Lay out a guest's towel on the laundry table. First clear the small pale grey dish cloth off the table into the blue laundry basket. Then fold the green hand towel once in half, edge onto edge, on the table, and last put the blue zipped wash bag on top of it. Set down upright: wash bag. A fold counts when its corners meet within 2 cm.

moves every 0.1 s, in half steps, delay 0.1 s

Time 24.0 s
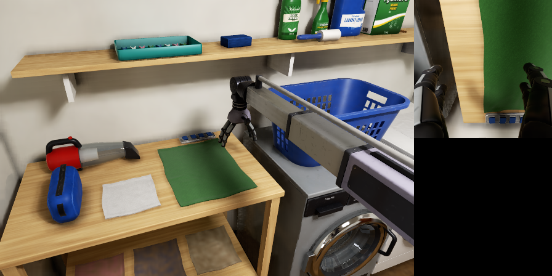C529 R532652518500600500406500467126t518426647i518574647m482574647r482426647e541591494

hold
R484500492t500506500i500494500m500494500r500506500
R460500481t500512500i500489500m500489500r500511500
R431500464t500511500i500489500m500489500r500511500
R407500453t500509499i500490499m500490499r500511499
R390500443t500506500i500489500m500489500r500511500
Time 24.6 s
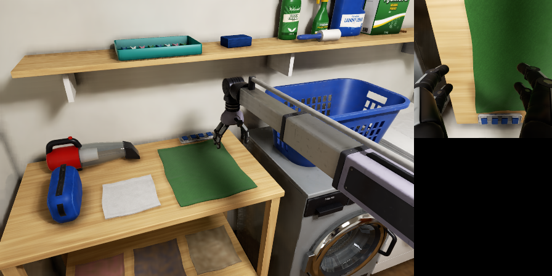C529 R519652511500600500406500467106t518439647i518561647m482561647r482439647e529591489

R381500438t500505500i500489500m500489500r500511500
R379500437500498500500t500506500i500488500m500488500r500512500
R378500439t500507500i500489500m500489500r500511500
R380500440t500508500i500489500m500489500r500511500
R377500438t500508500i500495500m500495500r500505500
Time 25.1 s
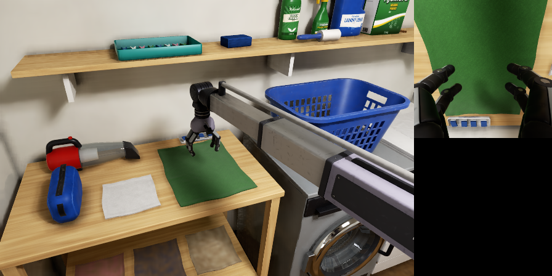C529 R487652495501600500406501466078t518449647i518544647m482544647r482456647e501591474

R381500438t500508500i500495500m500495500r500505500
R377500436t500509500
R377500436t500501500i500494499m500494499r500506499
R375500437t500511499i500479496m500479496r500521496
R377500438499498502500t500501500i500499500m500499500r500501500
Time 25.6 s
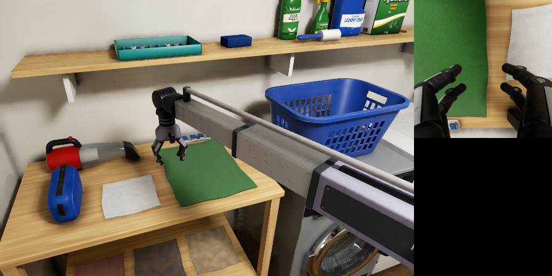C529 R456652479501600500406501466058t518459647i518533646m482533646r482467646e472591461

R378500439t500511499i500491499m500491499r500508499
R386500441t500498501i500510502m500510502r500489502
R397500446t500498500
R418500458r500492501
R441500471i500504500m500504500
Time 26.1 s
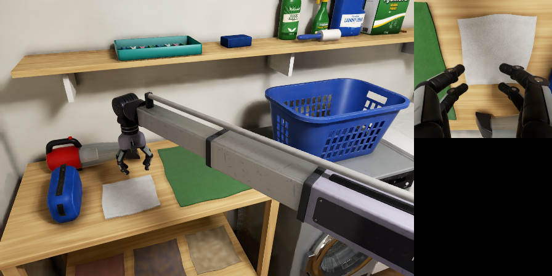C529 R428652465500600500406500465059t518462647i518537647m482537647r482463647e447591449

R466500483
R486500491
hold
hold
hold
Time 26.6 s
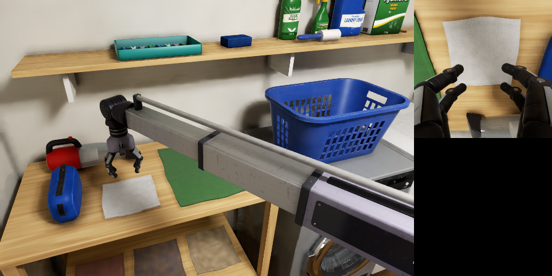C529 R424652463500600500406500465061t518461647i518538647m482538647r482462647e443591447

R500504500
R500518500e500518500
R500534500e500534500
R499550502e500544500
R499560502e499548502
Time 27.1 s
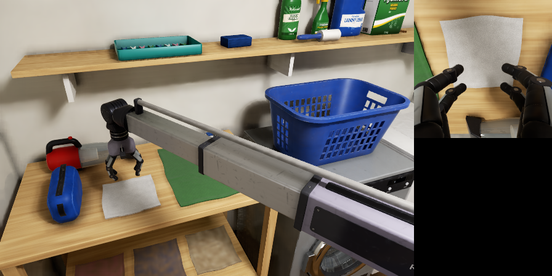C529 R424658463500600500406500465061t518461647i518538647m482538647r482462647e443597447

R500560500e500546500
R501560498e500546500
R500558500e500546500
R500554500e500546500
R500546500e500546500
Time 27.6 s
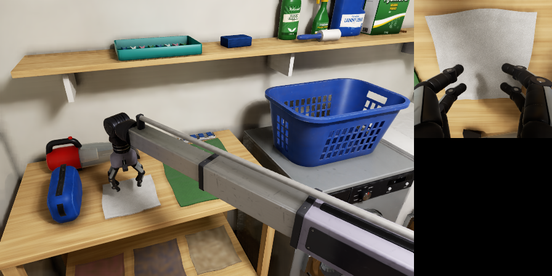C529 R424671463500600500406500465061t518461647i518538647m482538647r482462647e443609447

R500528500e500528500
hold
hold
hold
hold
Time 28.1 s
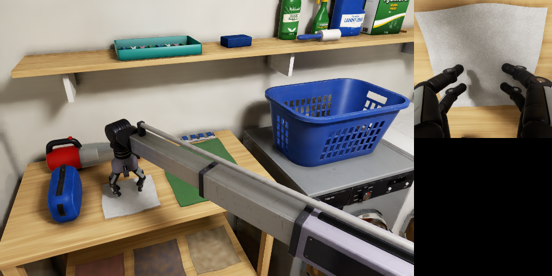C529 R424674463500600500406500465061t518461647i518538647m482538647r482462647e443613447

hold
hold
R500502500
R500504500
R500504500
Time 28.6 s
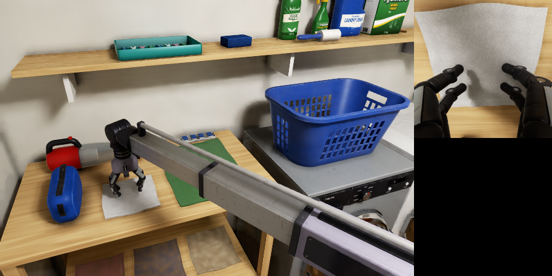C529 R424674463500600500406500465061t518461647i518538647m482538647r482462647e443613447

R500504500
R500506500
R500508500
R500508500
R500508500
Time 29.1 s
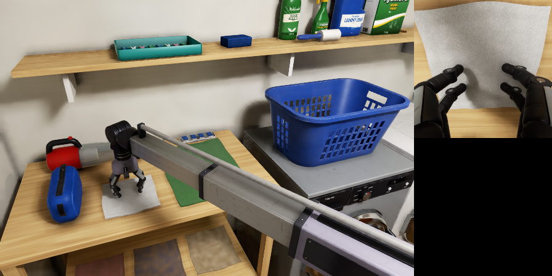C529 R424676463500600500406500465061t518461647i518538647m482538647r482462647e443614447

R500510500
R500510500
R500510500
R500510500
R500510500
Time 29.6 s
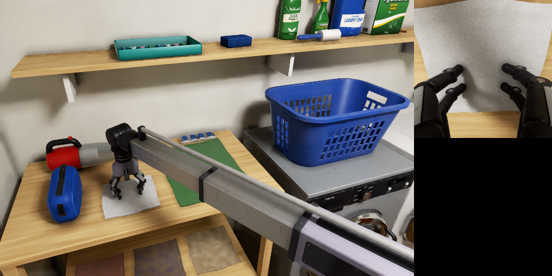C529 R424678463500600500406500465061t518461647i518538647m482538647r482462647e443617447

R500512500
R500500500e500498500
hold
hold
R500500500
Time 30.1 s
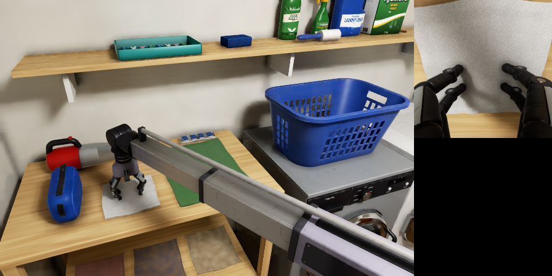C529 R424679463500600500406500465061t518461646i518539646m482539646r482462646e443617447

Rr500499500
Rt500503500i500497500m500497500r500503500
Rt500505500i500495500m500495500r500505500
hold
Rt500505500i500495500m500495500r500505500
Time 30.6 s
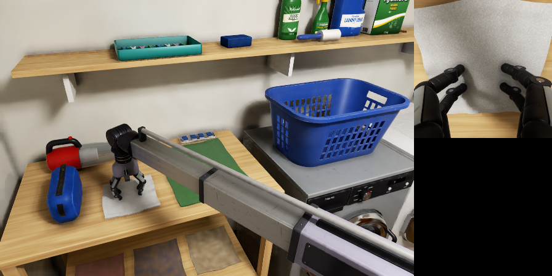C529 R424679463500600500406500465054t518465646i518536646m482536646r482465647e443617447

Rt500505500i500495500m500495500r500505500
Rt500505500i500495500m500495500r500505500
Rt500505500i500495500m500495500r500505500
Rt500505500i500495500m500495500r500505500
Rt500505500i500495500m500495500r500505500
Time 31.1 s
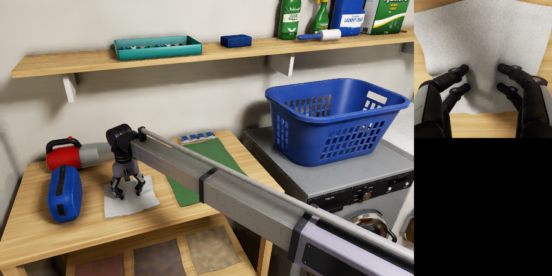C529 R424679463500600500406500465042t518472647i518530647m482530646r482470647e443617447

Rt500505500i500495500m500495500r500505500
Rt500505500i500495500m500495500r500505500
Rt500505500i500495500m500495500r500505500
Rt500505500i500495500m500495500r500505500
Rt500505500i500495500m500496500r500505500
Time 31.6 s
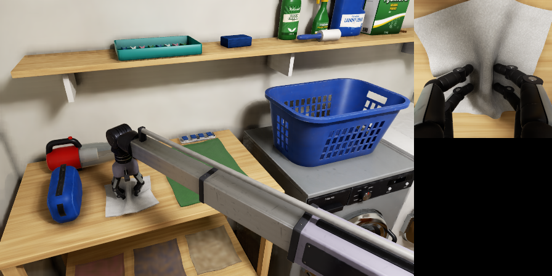C529 R424679463500600500406500465028t518479647i518524647m482524646r482477646e443617447

Rt500505500i500495500m500496500r500505500
Rt500505500i500495500m500496500r500505500
Rt500505500i500495500m500496500r500505500
Rt500505500i500495500m500496500r500505500
Rt500505500i500495500m500496500r500505500
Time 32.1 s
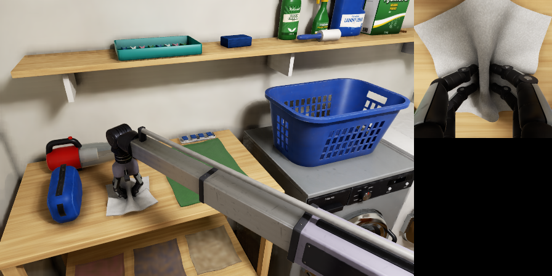C529 R424679463500600500406500465014t518487647i518517646m482519646r482484646e443617447

Rt500505500i500495500m500496500r500505500
Rt500505500i500495500m500496500r500505500
Rt500505500i500495500m500496500r500505500
Rt500505500i500495500m500496500r500505500
Rt500506500i500494500m500496501r500505500
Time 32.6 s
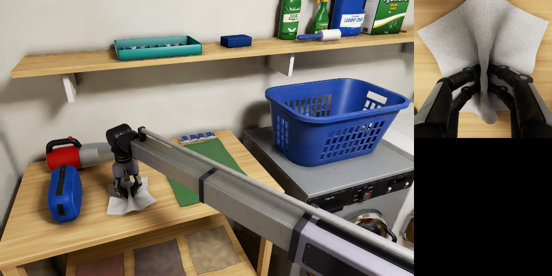C529 R424679463500600500406500465004t518492647i518513647m482514646r482490647e443617447

Rt500501499i500498499m500496500r500505500
Rm500495500r500506500
Rm500494500r500506500
Rm500496499r500502499
Rt500512495i500483493m500483492r500517491
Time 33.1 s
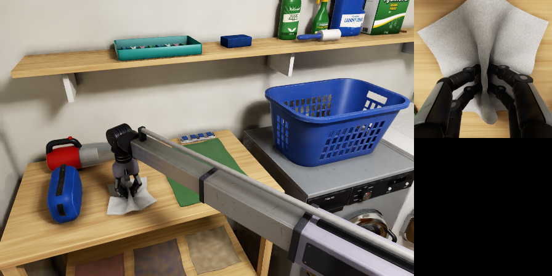C529 R424678463500600500406500465005t518492647i518513647m482512648r482492648e443617447

Rt500522488i500469483m500469482r500531480
Rt500529481i500460473m500460472r500541470
Rr500540471
Rt500528482i500461474m500461473
hold
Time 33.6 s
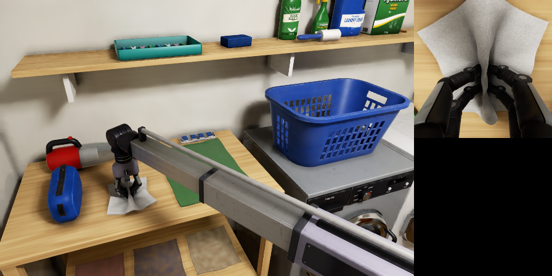C529 R424679463500600500406500465001t519494646i518511646m482511646r482494647e443617447

hold
hold
R500498500
R500488500e500486500
R500472500e500470500
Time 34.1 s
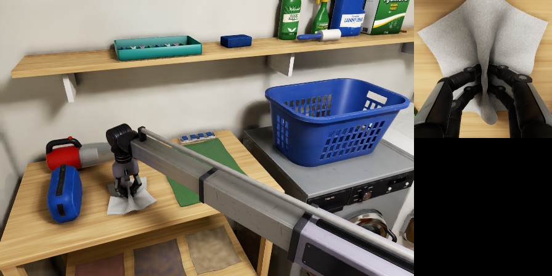C529 R424678463500600500406500465001t519494646i518511646m482511646r482494647e443616447

R500454500e500460500
R500442500e500454500
R500440500e500452500
R500440500e500454500
R500440500e500454500
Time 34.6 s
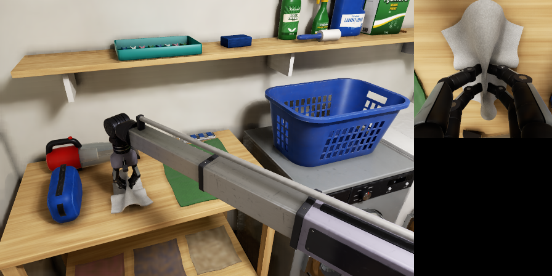C529 R424666463500600500406500465001t519494646i518511646m482511646r482494647e443605447

R500442500e500454500
R500442500e500454500
R500440500e500454500
R500444500e500454500
R500452500e500454500
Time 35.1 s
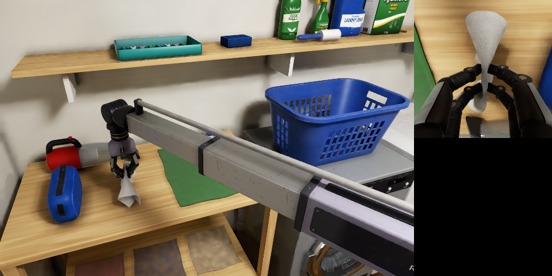C529 R424653463500600500406500465001t519494646i518511646m482511646r482494647e443592447

R500466500e500466500
hold
hold
hold
hold
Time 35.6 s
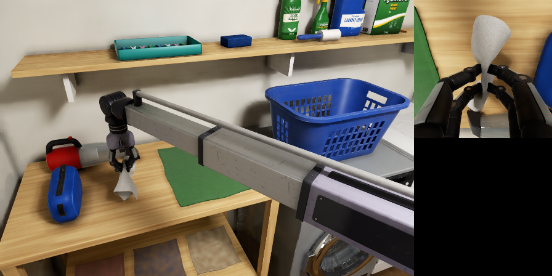C529 R424649463500600500406500465001t519494646i518511646m482511646r482494647e443588447

R500500500
hold
hold
hold
hold
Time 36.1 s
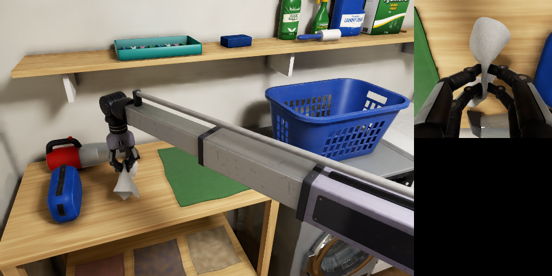C529 R424649463500600500406500465001t519494646i518511646m482511646r482494647e443588447

hold
hold
hold
hold
hold
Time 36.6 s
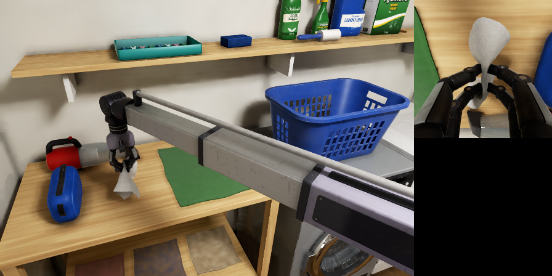C529 R424649463500600500406500465001t519494646i518511646m482511646r482494647e443588447

hold
hold
hold
hold
hold
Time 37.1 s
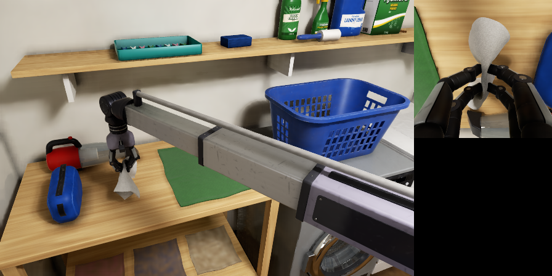C529 R424649463500600500406500465001t519494646i518511646m482511646r482494647e443588447

hold
hold
hold
hold
hold
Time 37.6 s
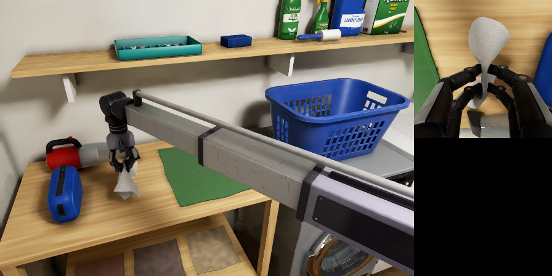C529 R424649463500600500406500465001t519494646i518511646m482511646r482494647e443588447

hold
hold
hold
hold
hold
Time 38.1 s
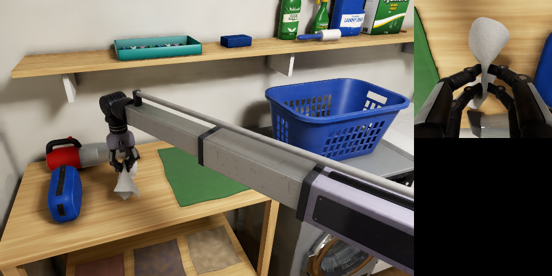C529 R424649463500600500406500465001t519494646i518511646m482511646r482494647e443588447

hold
hold
hold
hold
hold
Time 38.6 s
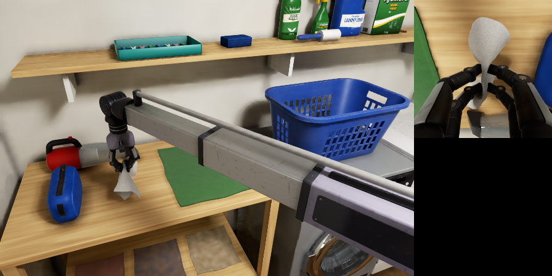C529 R424649463500600500406500465001t519494646i518511646m482511646r482494647e443588447

R513500504493508505500
R528498511483516512500
R546494520474526516500
R556490522470532521500
R564482524464536525500
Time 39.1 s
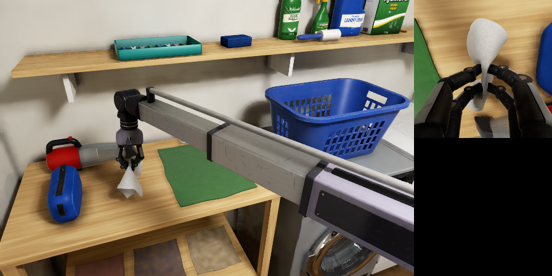C529 R431648466488598485403485482001t518494646i518511646m482511646r482494646e457588457

R566472525461538526500
R567464528460538527500
R568456530460538527500
R571448532459536529500
R573442533459534529500r500538472
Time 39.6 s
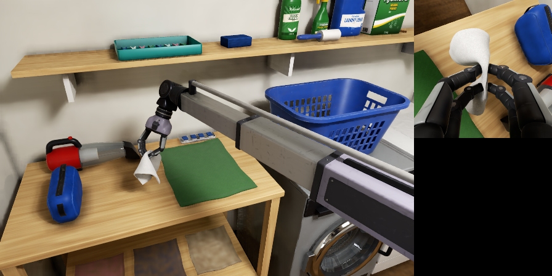C529 R448638472456582462410463524001t518494646i518512646m482512647r482495646e490588475

R577434535459532529500
R581426539458532531500
R587420540458532533500
R590416539460530532500r500537473
R596412540459526534500
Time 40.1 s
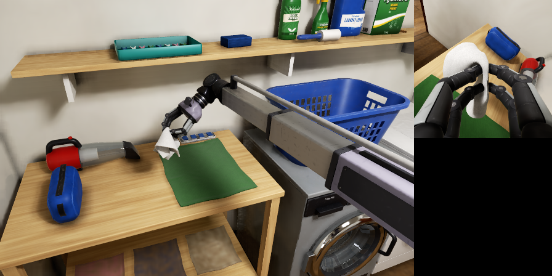C529 R469618482426550455434457561001t517495646i518512647m482512647r482496645e525588487

R598412541462524533500
R601412540464522534500
R602414536466518533500
R605418535469516532500
R608422539472514531500r500536474
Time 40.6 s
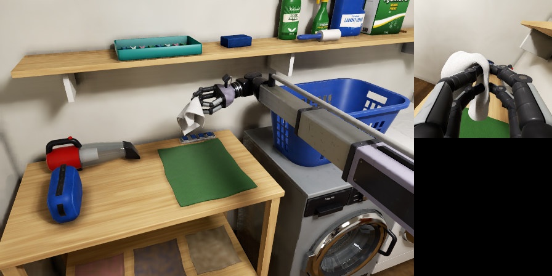C529 R495596492409513461459464584001t517495645i518512647m482512647r482496645e558588492

R610430540476512526500
R613438546480512524500m500459472
R614454553486510520500
R615468560491508514500
R620480569494508508500
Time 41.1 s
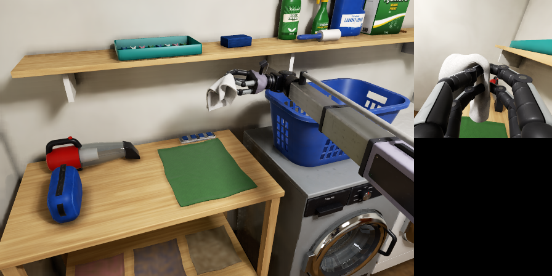C529 R524581505405489470474471592001t517496645i518513647m482513648r482497644e586588499

R615490569498506504500
R618496568499506502500
R617500565500506500500
R624502564501506498500
R623504562501506498500
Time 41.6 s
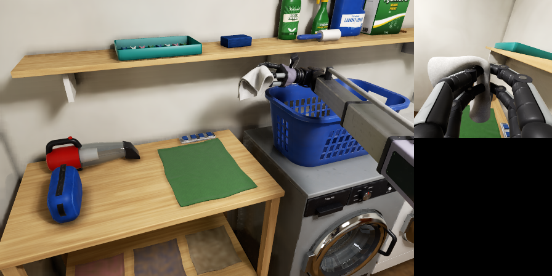C529 R556580522404488475479471594001t517496645i518513647m482513648r482497644e615588513

R621510558501508494500
R621520554501508489500
R613544552498510477500
R594568550497510465500
R570590543494512453500
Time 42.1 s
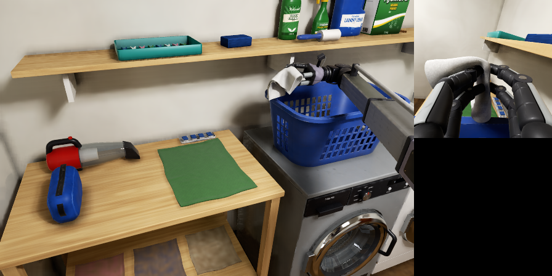C529 R585589537402503483483475595001t517496645i518513647m482513648r482497644e642588522

R554606535493514446500
R547614527494514439500
R550616524496512438500
R558612522496512438500
R566606519496512438500
